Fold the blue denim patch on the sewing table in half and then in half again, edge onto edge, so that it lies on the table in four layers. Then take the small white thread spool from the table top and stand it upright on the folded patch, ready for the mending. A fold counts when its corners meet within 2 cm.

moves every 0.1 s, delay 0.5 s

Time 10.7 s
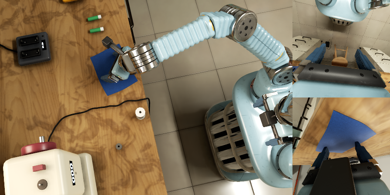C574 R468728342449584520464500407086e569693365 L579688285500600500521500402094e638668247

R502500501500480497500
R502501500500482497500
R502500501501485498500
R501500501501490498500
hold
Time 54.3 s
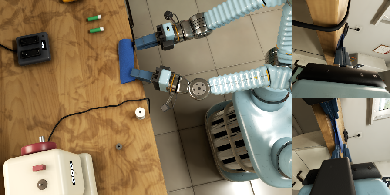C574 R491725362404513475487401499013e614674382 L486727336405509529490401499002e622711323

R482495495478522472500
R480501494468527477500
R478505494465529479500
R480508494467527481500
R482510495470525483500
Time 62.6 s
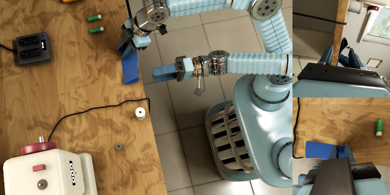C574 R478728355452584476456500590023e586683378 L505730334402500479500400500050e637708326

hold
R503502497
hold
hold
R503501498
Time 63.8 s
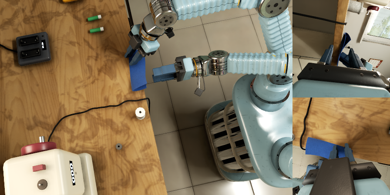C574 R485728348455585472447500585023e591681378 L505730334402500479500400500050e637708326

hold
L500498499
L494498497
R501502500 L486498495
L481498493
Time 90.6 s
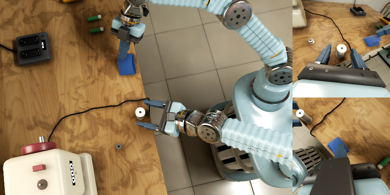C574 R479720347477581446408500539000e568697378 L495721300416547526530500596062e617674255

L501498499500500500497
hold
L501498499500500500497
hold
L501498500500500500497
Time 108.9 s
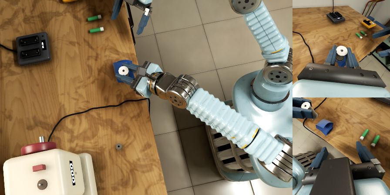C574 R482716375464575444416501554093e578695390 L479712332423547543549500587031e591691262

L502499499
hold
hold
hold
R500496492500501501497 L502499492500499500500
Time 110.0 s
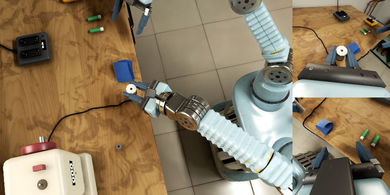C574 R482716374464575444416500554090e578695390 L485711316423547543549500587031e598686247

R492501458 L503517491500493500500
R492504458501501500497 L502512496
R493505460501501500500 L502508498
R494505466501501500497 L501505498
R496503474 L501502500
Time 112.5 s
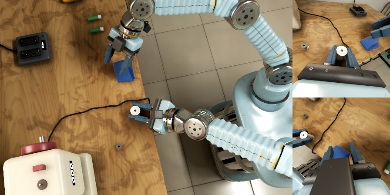C574 R473717337462577448419500559054e572693375 L488724302416547527531500595031e608679251

R501498500500500500497
hold
R501498499500500500497
hold
R502498499500500500497
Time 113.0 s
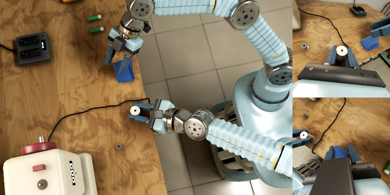C574 R473717337462577448419500559045e572692375 L488724302416547527531500595031e608679251

hold
R501498499500500500497
hold
R501498500500500500497
hold
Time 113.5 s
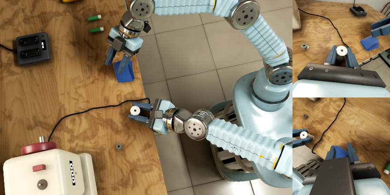C574 R473717337462576448419500559039e572692375 L488724302416547527531500595031e608679251

R501498500500500500497
R501499499
R501499499501500501497
hold
R502498499500500500497
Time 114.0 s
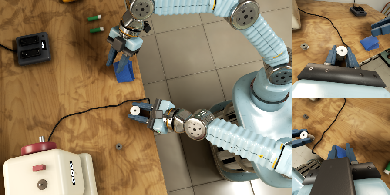C574 R473717337462576448419500559030e572693375 L488724302416547527531500595031e608679251

hold
R501498500500500500497
hold
R501498499500500500497
R501498499500500500500
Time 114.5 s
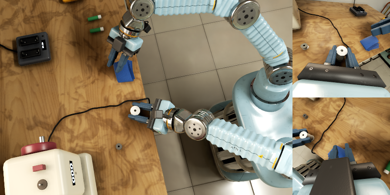C574 R473717337462577448419499559024e572692375 L488724302416547527531500595031e608679251

R501498499500500500497
hold
R501498499500500500497
hold
R501498499500500500497
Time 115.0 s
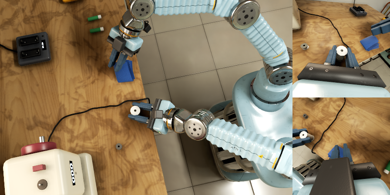C574 R473717337462577448419500559015e572692375 L488724302416547527531500595031e608679251

hold
R502498500500500500495 L501498500500500500490
L501499499500500500490
L501499499500500500525
hold
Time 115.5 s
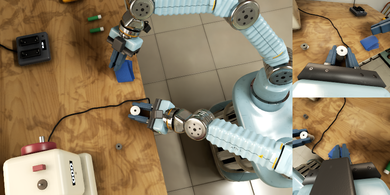C574 R473717337462577448419500559009e572693375 L488724302416547527531500595031e608679251

hold
hold
hold
Le502499507
Le503498512
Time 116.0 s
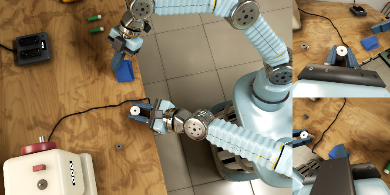C574 R473717337462577448419500559000e572692375 L488724302416547527531500595037e607679251

Le504497515
hold
Le503499511
R501500499 L502498499
R501504500 L506495499
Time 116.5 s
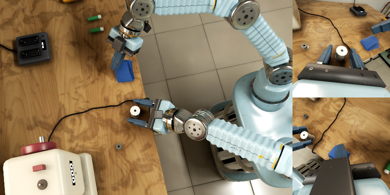C574 R473717337462577448419500559000e572692375 L488724302416547527531500595056e608679252

R501509500 L510491497
R502512500 L517485494
R502512500 L524482494502499500500
R502510500 L528483498512495501500
R502508500 L528489507523491502500
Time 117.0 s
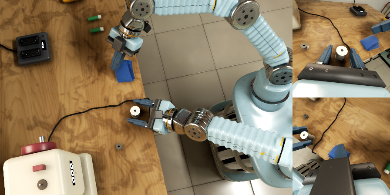C574 R473717337462577448419500559000e572693375 L488724302416547527531500595056e610677257

R502506499500499500500 L527496517532488503500
R503503500 L526498523536486503500
R506501500500498500500 L522499529539484504500e529504564
R510499501500497500500 L517501533540483504500
R514498502500495500500 L512506538539483505500
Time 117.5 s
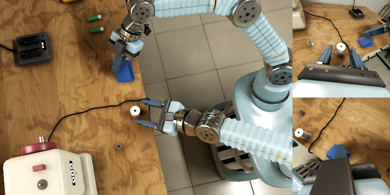C574 R473722337462577448419500559000e574692377 L494719300416546528530498595056e618673255

R516498503500494500500 L509509540539484505500
R518498503500494500500 L505512541539484505500e508533565
R518499502500494500500 L501514540539484504500e504537559
R516498502500495500500 L497517539539484504500e501544558
R512498502500496500500 L495518536538485504500
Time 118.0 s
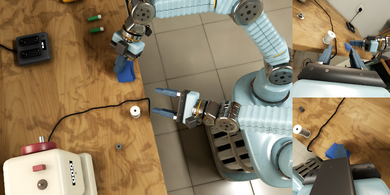C574 R475725337464576447418500557000e575691379 L507718311407525528510443582056e634673278

R508498501 L494516527531488504500
R505498500501498500500 L495512518523491502500
L497506508513495501500
L500501503
hold
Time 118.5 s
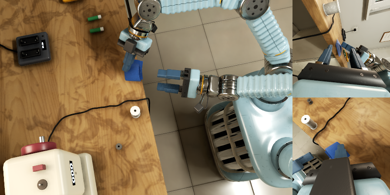C574 R482725339469576443413500549000e580689382 L508724330401505512499405533056e638688308

hold
hold
R501500499
R501502499
R502502499500496500500
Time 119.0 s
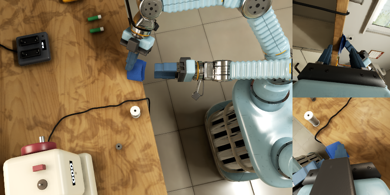C574 R484725339470577443411500546000e581688382 L506729338400500500500400500056e638701320

R504501500500491500500
R506500499500485500500
R507500499500483500500
R507500499500482500500
R507500499500483500500
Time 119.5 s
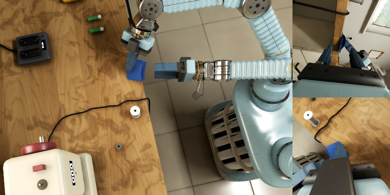C574 R484726339470577443411500546000e581688382 L506729338400500500500400500056e638701320

R506500499500487500500
R504500499500491500500
hold
hold
hold
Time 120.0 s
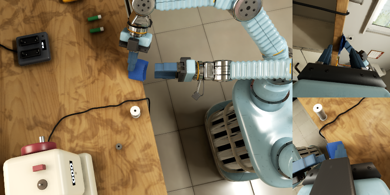C574 R486726339484576437403500524000e575693382 L506729338400500500500400500056e638701320

R503500500 L495498497500496501500
R504500500 L490498494500493501500
R505500500 L485499492500491501500
R505500500 L482498490500491500500
L482499491500493500500
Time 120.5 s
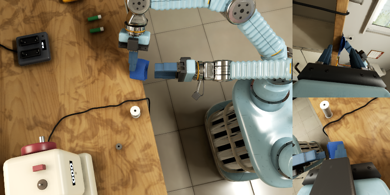C574 R487726339491576436401500514000e571696382 L506729338400500500500400500056e638701320

L484499493500495500500
L489499495e488506501
L493498497
hold
L500498499
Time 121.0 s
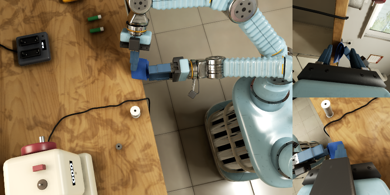C574 R489726339491576436401500514000e572695382 L500729336401500489500400500056e634705323

hold
L501498499500500500460
L501498500500500500460
L501498500500500500460
L501499499500500500464
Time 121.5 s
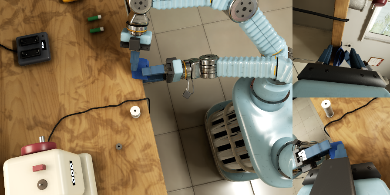C574 R489726339491576436401500514000e573695382 L496729334401500486500400500056e628707323

hold
hold
hold
hold
hold
hold
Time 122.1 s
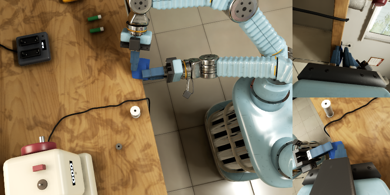C574 R489726339491576436401500514000e573695382 L496729334401500486500400500012e628707323

R501496499
R500492500
R497488505500503500500
R492487510499507500500 L501498500
R486486515499512501500 L501493500501500499500
R480486516498514501500 L501488500504500498500
R476485514498515501500 L500483499511501499500
R474487511498515500500 L499482499520501500500
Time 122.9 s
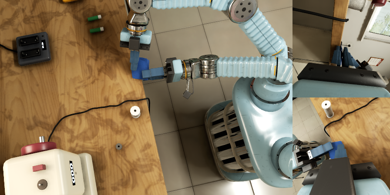C574 R488724339491576436401500514000e572695382 L496729334401499486501400500011e628707323

R477490506498513500500 L498482500535502501500e498488490
R483493503499510501500 L497484501548502502500e498490491
R491495501 L496487502556502503500e498493493
L495490502559501502500e497496495
L495493502561500501500e496498497
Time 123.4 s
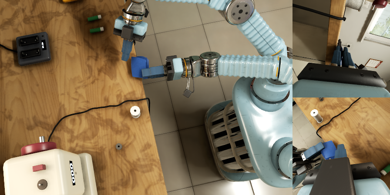C574 R480719346478574437406500533000e571697381 L495725334401503486499400492011e628704320

L495494502564498500500e496501499
L494496502565497499500
L493497503563497499500
L492498503562497498500
L491499504561496497500
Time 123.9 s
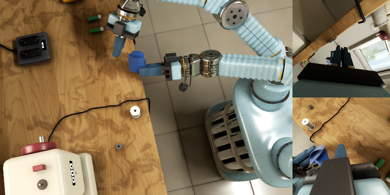C574 R474717348471574439410500543000e567699379 L493720335401509494499437423010e627699316

L491498503559495496500
L491499504556495495500
L491499504553496495500
L491501504550496495500
L492503503544497495500
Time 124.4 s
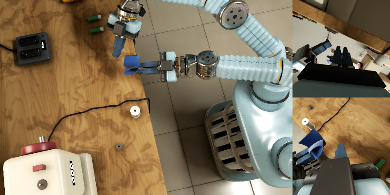C574 R474717348471574439410500543000e567700379 L489719337401516502503534406009e625700316

L493507503537497495500
L496509502525498497500
L498510501516498498500
L500507501
hold
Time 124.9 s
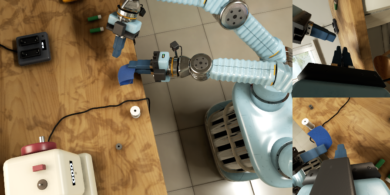C574 R474717348471574439410500543000e567700379 L485720339402520509514590459009e620699313

hold
L502498499
hold
hold
hold
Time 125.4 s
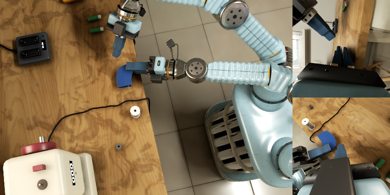C574 R474717348471574439410500543000e567700379 L483724340403521514520598497008e617702314

R501498493500498500500 L501500499501499500500
R501498487501495499500 L501502499
R502501479501492499500 L501504499
R503503475501490500500 L501503499
R504506476500490500500 L501502499
R503508479500491500500
R503511486
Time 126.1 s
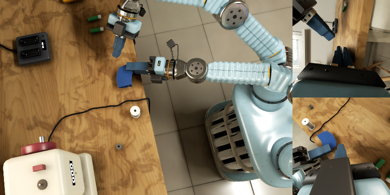C574 R474717347471574439410500543000e567700378 L483724340403521514520598497008e618702314

R503512491
R503511497 L502498500
R502510499
R501507500
R501504499
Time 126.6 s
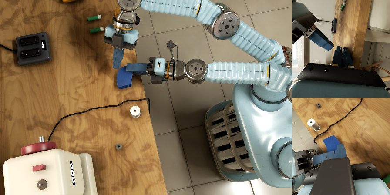C574 R474719338480574436405500531000e560705372 L483726340403521513520598497008e618703316

R501502499
hold
hold
R501501499
L501498499500500500500
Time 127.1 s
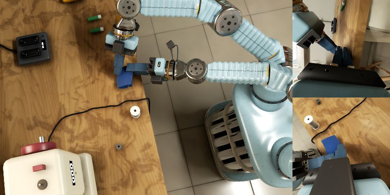C574 R475725335482574436404501528000e563703375 L483727340403521513521598497008e618704316

hold
hold
hold
L501498499
hold
hold
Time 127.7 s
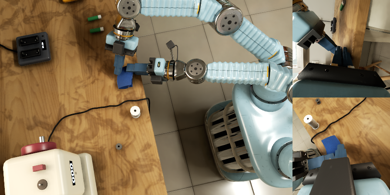C574 R475725335482574435404500528000e563703375 L483727340403522513521598497008e618703315

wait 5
L501498499500500500510
L501498499500500500506
L501501499500500500505
L502500499
L502497500500500500500
L501496500
L502495500
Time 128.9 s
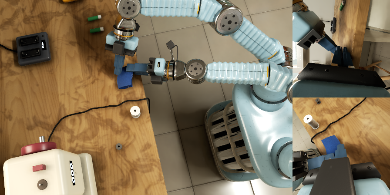C574 R475725335482574436404501528000e563703375 L483726340403521513521598497014e618703315

L505496499
L509497498
L515498498
L519498497
L522497497
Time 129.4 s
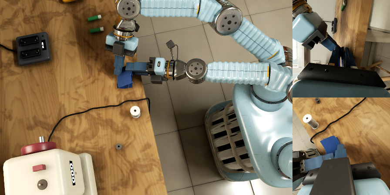C574 R475726335482574436404501528000e563703375 L483726340403521513521598497019e618703315

L523495496501499500500
L523492493509497497500
L522489490519494493500
L519485483528492490500
L517482478532491488540
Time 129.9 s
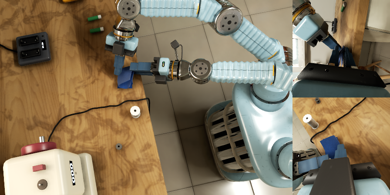C574 R475726335482574436404501528000e563703375 L487725339403521513521598497019e623702316

L513482470534490487540e497458445
L509482466534490487537e493462440
L505483462534490487500e489467435
L502484461534490488500e486474434
L499486458534490488500e484480433
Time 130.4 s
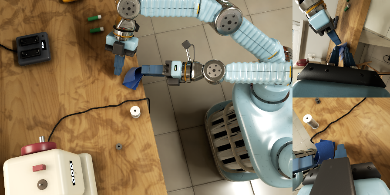C574 R475726335482574436404501528000e563703375 L497722336404525512527595518019e631693312

L497490457534490488500e483486434
L496494458534490487500e483492436
L496497460534490487500e484497440
L497499468528492490500e487501452
L498501477521494493500e490502465
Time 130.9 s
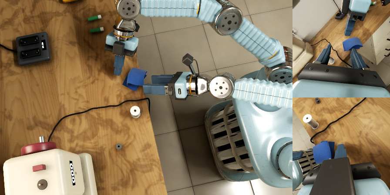C574 R475726335482574436404501528000e563703375 L500714320409538515537563569063e628676285

L500501489511497496500e494502481
L500500495505499498500e496501492
L501499499
hold
hold
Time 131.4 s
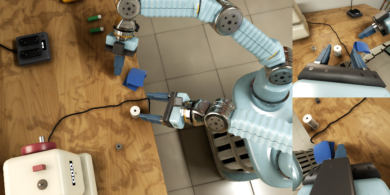C574 R475726335482574436404500528000e563703375 L498712303414546522532515594063e621672257

hold
R501492500 L500497507500500499460
R502487500 L499495515499501499460e491504504
R506484501500501500500 L496495525499501498460e486506509
R511485502500503500500 L494497528499501497460
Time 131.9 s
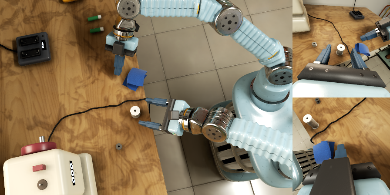C574 R475726335482574436404501528000e563703375 L497713299416547525529500596063e620673252

R518485504500504501500 L491502532499501496469
R522487504500505501500 L488507530499501496500e474513517
R526491503500505500500 L485513526499500497500e473515517
R527496501500505500500 L483516522499500497500
R528500499500505500500 L485516518
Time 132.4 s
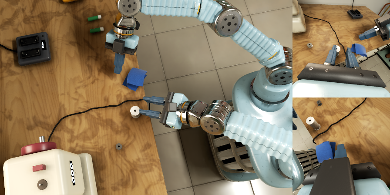C574 R475722336481574436404501529000e562703374 L496712305417549526530500596024e618674254

R527502499501504500500 L488514512500501498500
R523503498501503500500 L493513507
R517502498500502500500 L497514503
R509501498 L500513501500500501500
R505499499 L501510500
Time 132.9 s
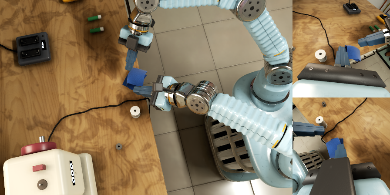C574 R486719337475574437407500536000e577691381 L490718318420555525530500595000e607680262

L502507500
L501504500
hold
L501500499
hold
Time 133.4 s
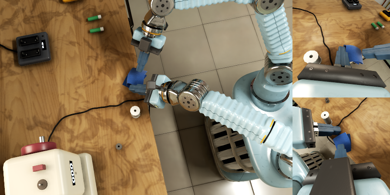C574 R494720336473574438409500540000e589684383 L487725321421556526531500595000e602683265

hold
hold
R499504500 L501499500
R498509500501501500500 L501500500
R498511500
R500508500 L501499499
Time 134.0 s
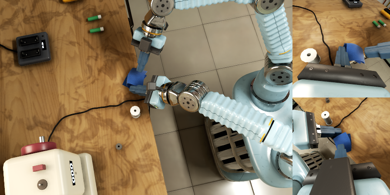C574 R494720336473574438408500540000e589684383 L487727321421556526531500595000e602683266

R500505500
R500502499
R500500497
R500499496
R500499495
R500499495
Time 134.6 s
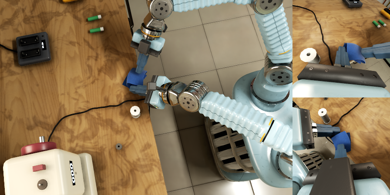C574 R493724336473575439409500541000e588684384 L487727321421556526531500595000e602683266

R500500496
hold
R500500499
hold
hold
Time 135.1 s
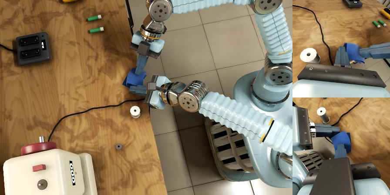C574 R493725335473575439409500541000e588684383 L487727321421556526531500595000e602683266

hold
hold
R501499499
R501500499 L501500499
R499500501500499500500 L500500500500498500500
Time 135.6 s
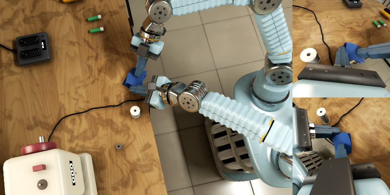C574 R492726334473575439409500541000e587684383 L487727321421556526531500595000e602683266

R497499503500498500500 L499499501500496500500
R493499504500496500500 L498500503499494500500
R491499505500496500500 L498500504499493500500
R490499506500495500500 L497500506500492499500
R489498507500495500500 L497500507500491499500
R489499506500495501500 L497500506500490500500
R489499506500495501500 L498500507500491500500
R492499505500496500500 L498499506500492500500
